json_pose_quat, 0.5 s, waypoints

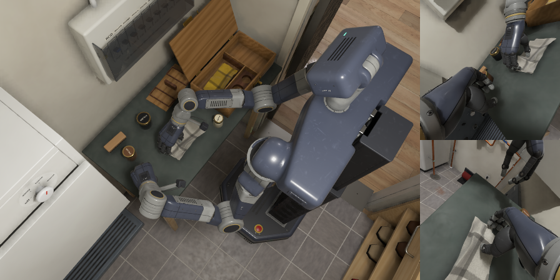R 427 245 876, -3 1 -100, 4 100 1, 50, tips 15 14 125, 21 79 126, 4 79 126, -13 79 122, -28 82 110. L 398 409 957, 12 -7 -99, -87 47 -14, 20, tips 15 -29 124, 21 -64 126, 4 -64 125, -12 -65 121, -27 -67 109. Base. Camera 65 541 2120, 20 -30 -93, -79 -61 3
{"right": {"position": [0.427, 0.245, 0.876], "rotation": [0.014, -0.020, -1.000, -0.004], "gripper": 0.050, "thumb": [0.015, 0.014, 0.125], "index": [0.021, 0.079, 0.126], "middle": [0.004, 0.079, 0.126], "ring": [-0.013, 0.079, 0.122], "little": [-0.028, 0.082, 0.110]}, "left": {"position": [0.398, 0.409, 0.957], "rotation": [0.034, -0.513, 0.855, -0.059], "gripper": 0.020, "thumb": [0.015, -0.029, 0.124], "index": [0.021, -0.064, 0.126], "middle": [0.004, -0.064, 0.125], "ring": [-0.012, -0.065, 0.121], "little": [-0.027, -0.067, 0.109]}, "base": [0.000, 0.000, 0.000]}

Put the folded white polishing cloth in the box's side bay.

{"right": {"position": [0.427, 0.243, 0.865], "rotation": [0.012, -0.020, -1.000, -0.001], "ring": [-0.013, 0.080, 0.122]}, "left": {"gripper": 0.021}}
